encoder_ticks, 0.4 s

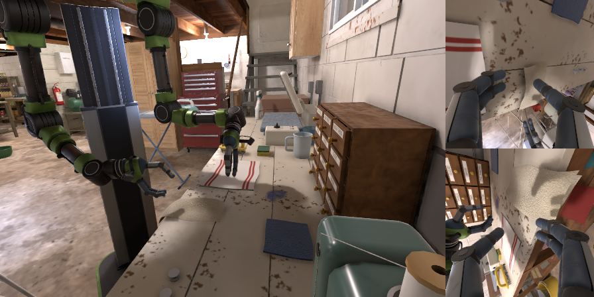R joints -27 -18 87 126 -46 43, 400 78 915, 46 72 -52, -16 -51 -85, 52, tips 0 -35 145, 12 34 147, -12 34 147. L joints 32 -5 99 66 -79 98, 496 287 938, 33 -33 -89, 62 -63 46, 45, tips 0 31 146, 12 -31 147, -12 -31 146. Torso joints 754. Camera 1137 -127 1278, -81 49 -31, 53 85 -5
1745,1846,3039,3482,1529,2535,52,0,-35,145,12,34,147,-12,34,147,2409,1991,3171,2805,1147,3166,45,0,31,146,12,-31,147,-12,-31,146,754

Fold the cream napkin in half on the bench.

1768,1838,2942,3720,1589,2369,53,0,-35,145,12,35,147,-12,34,147,2407,1991,3172,2803,1148,3168,45,0,32,146,12,-31,147,-12,-30,147,754
